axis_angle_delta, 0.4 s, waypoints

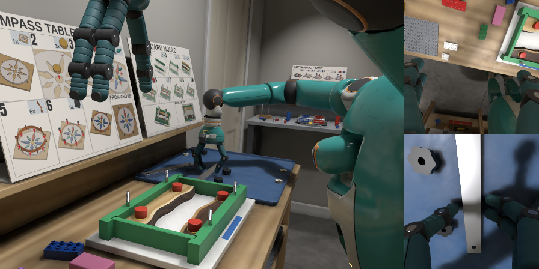R 480 -373 893, 0 0 -100, 98 -17 0, 37, tips 0 -27 145, 12 27 146, -12 26 146. L 470 337 1199, 0 0 -100, 0 -100 0, 126, tips 0 75 145, 12 -74 147, -12 -74 147. Base. Camera 298 702 1218, 19 -96 -19, -98 -20 5

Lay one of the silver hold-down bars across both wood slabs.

right position: -0.2 0.1 -1.2; gripper: 3.8; thumb: 0.0 -0.1 0.0; index: 0.0 0.0 0.0; middle: 0.0 0.0 0.0
left position: 0.0 0.0 0.0
base: 0.0 0.0 0.0
